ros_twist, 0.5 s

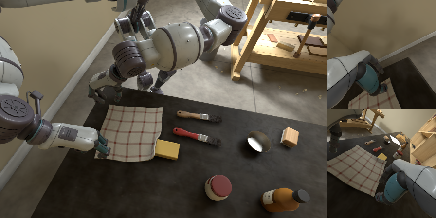R 674 -578 78, 0 0 -100, 57 82 0, 37, tips 21 29 153, 30 87 155, 6 87 154. L 492 -443 72, 0 0 -100, 58 81 0, 37, tips 22 -29 153, 30 -86 155, 6 -87 154. Camera 962 -500 621, -46 33 -82, 54 84 3

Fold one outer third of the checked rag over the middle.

right_twist: {linear: {x: -0.009, y: 0.010, z: -0.034}, angular: {x: 0.00, y: 0.00, z: 0.00}}
right_gripper: {position: 0.037}
right_thumb: {thumb_x: 0.000, thumb_y: 0.000, thumb_z: 0.000}
right_index: {index_x: 0.000, index_y: 0.000, index_z: 0.000}
right_middle: {middle_x: 0.000, middle_y: 0.000, middle_z: 0.000}
left_twist: {linear: {x: -0.003, y: -0.003, z: -0.032}, angular: {x: 0.00, y: 0.00, z: 0.00}}
left_gripper: {position: 0.037}
left_thumb: {thumb_x: 0.000, thumb_y: 0.000, thumb_z: 0.000}
left_index: {index_x: 0.000, index_y: 0.000, index_z: 0.000}
left_middle: {middle_x: 0.000, middle_y: 0.000, middle_z: 0.000}
